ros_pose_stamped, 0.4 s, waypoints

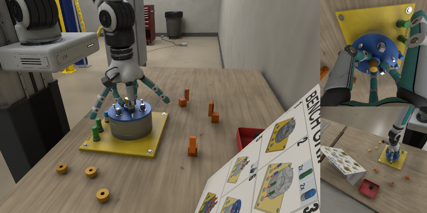R 409 -141 95, 1 3 -100, -51 86 2, 30, tips 0 -22 141, 108 -35 133, 14 20 142, -14 19 142, -108 -35 133. Base. Camera 626 -696 392, -19 87 -46, 98 20 -4
pose: {position: {x: 0.4088, y: -0.1406, z: 0.0947}, orientation: {x: -0.265, y: 0.964, z: 0.014, w: 0.008}}
gripper: {position: 0.0303}
thumb: {thumb_x: 0.0000, thumb_y: -0.0217, thumb_z: 0.1406}
index: {index_x: 0.1080, index_y: -0.0350, index_z: 0.1333}
middle: {middle_x: 0.0142, middle_y: 0.0199, middle_z: 0.1419}
ring: {ring_x: -0.0135, ring_y: 0.0190, ring_z: 0.1424}
little: {little_x: -0.1084, little_y: -0.0349, little_z: 0.1327}
base: {forward: 0.0000, left: 0.0000, turn_left: 0.000}

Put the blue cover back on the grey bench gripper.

pose: {position: {x: 0.4087, y: -0.1405, z: 0.0949}, orientation: {x: -0.265, y: 0.964, z: 0.014, w: 0.009}}
gripper: {position: 0.0620}
thumb: {thumb_x: 0.0000, thumb_y: -0.0386, thumb_z: 0.1478}
index: {index_x: 0.1130, index_y: -0.0365, index_z: 0.1292}
middle: {middle_x: 0.0222, middle_y: 0.0307, middle_z: 0.1477}
ring: {ring_x: -0.0229, ring_y: 0.0315, ring_z: 0.1474}
little: {little_x: -0.1130, little_y: -0.0371, little_z: 0.1293}
